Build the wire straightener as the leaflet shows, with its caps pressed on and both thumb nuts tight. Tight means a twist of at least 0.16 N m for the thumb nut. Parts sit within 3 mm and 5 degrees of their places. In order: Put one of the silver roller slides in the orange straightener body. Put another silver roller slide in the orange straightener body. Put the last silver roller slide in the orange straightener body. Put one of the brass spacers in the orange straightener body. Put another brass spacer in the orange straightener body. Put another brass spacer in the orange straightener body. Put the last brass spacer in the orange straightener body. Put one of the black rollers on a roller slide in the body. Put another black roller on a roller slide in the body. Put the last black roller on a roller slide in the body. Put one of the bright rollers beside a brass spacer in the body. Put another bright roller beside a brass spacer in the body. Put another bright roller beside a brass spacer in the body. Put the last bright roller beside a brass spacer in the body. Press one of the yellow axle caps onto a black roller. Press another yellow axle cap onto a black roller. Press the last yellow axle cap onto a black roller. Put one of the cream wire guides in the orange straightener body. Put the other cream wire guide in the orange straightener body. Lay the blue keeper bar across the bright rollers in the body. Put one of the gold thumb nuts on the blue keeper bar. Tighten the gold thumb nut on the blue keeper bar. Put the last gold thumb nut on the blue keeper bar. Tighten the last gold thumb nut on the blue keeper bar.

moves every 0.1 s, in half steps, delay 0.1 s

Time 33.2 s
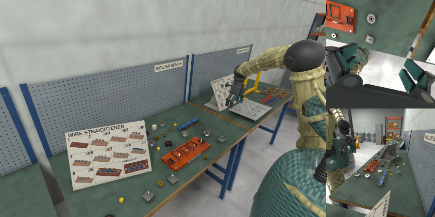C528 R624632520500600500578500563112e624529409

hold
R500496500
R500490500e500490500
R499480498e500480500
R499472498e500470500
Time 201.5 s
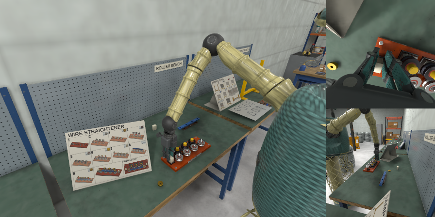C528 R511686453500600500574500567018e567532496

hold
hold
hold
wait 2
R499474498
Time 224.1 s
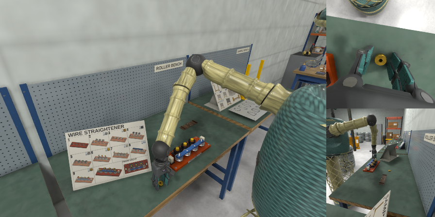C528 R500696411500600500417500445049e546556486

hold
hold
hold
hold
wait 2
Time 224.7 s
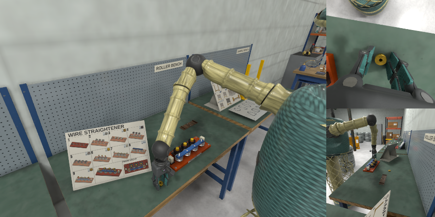C528 R500696411500600500417500445032e546556486

hold
hold
R502474499500496500500
R504446502500486500490e521462510
R508426512500468500500e535456522
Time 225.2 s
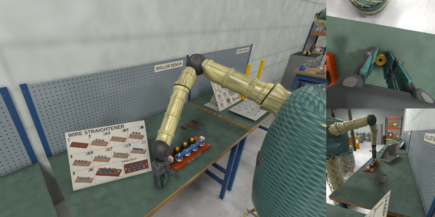C528 R500694411500600500417500444026e546554486

R515420519499448498500e545454530
R521424534501440497500e555452538
R531434545502438499500e563462546
R538448556500438500500e571474553
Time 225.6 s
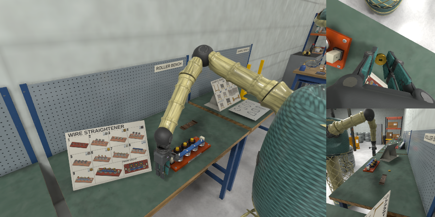C528 R503677415500600500441500419026e556544492

R544464564499438498500e576482557
R549480571501438497500e577492556
R550488573501438497500e579498555
R550494573501440497500e578502553
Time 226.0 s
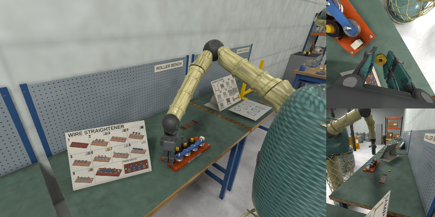C528 R512669429499600500485500401026e573540505

R549498571500440500500e580502549
R547504569500440500500e577508545
R545512562502446499500e566512537
R528518541502468499500
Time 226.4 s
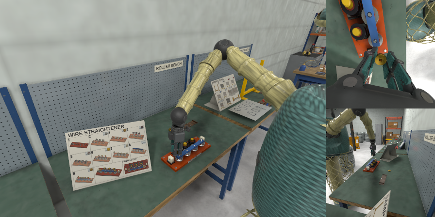C528 R523668445500600499530500405026e591541516

R512524518
R501516504
hold
hold
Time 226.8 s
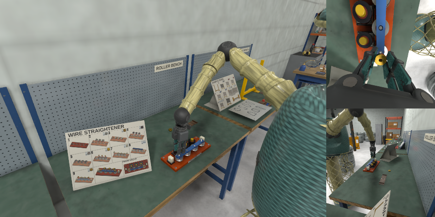C528 R527672451500600500544500410026e595543519

hold
hold
hold
hold
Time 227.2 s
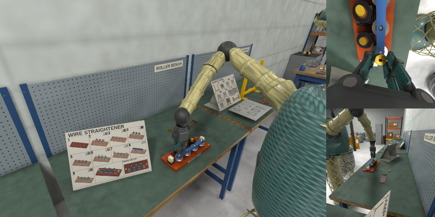C528 R527672451500600500543500410026e595543519

hold
hold
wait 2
R503504501
R504512502
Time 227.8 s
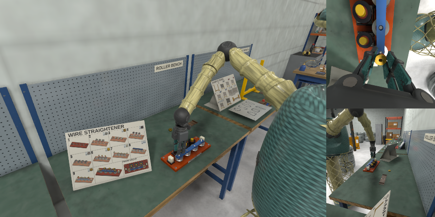C528 R527672451500600500543500410026e595543519

R504520502
R500522500
R499518498e492516503
R499514498
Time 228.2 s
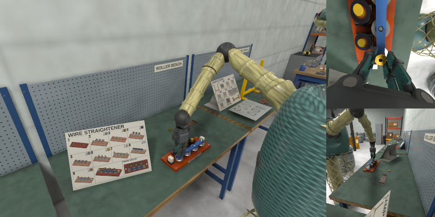C528 R527676451500600500543500410026e594545519

hold
R501502497
R501500497
hold
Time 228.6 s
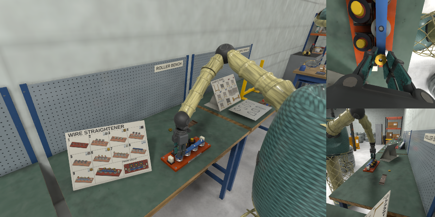C528 R527678452500600500543500410026e593547520

R501500497500506500500
R501500497500540500500
R501500497501578502500e501504502
R501500497501596502500
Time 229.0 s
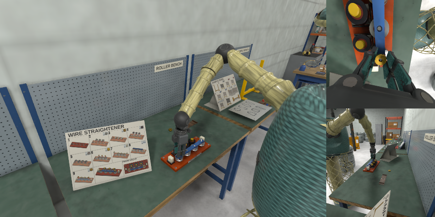C528 R527678452500600500538500408026e593546519

R501500497501600502500e502508503
R501500497500600500500
R501500497500600500500e501508502
R501500497503600501500e503506505
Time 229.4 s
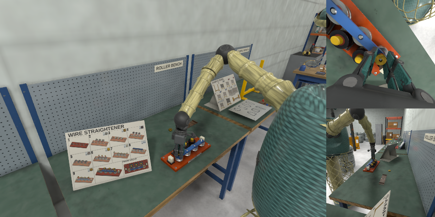C528 R527678451500600500459500409026e594548520

R501500497501600502500
R500500500500598500500e501506502
R502500499502598499500e503508505
R502500499500600500500
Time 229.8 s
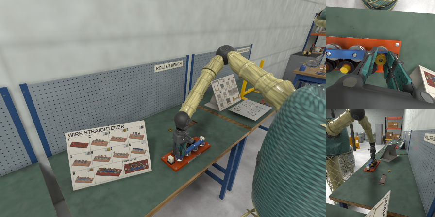C528 R527678451500600500412500453026e595549521

R502500499500600500500e501506502
R502500499502598499500
R502500499500598500500e502508503
R502500499500600500500e506510505
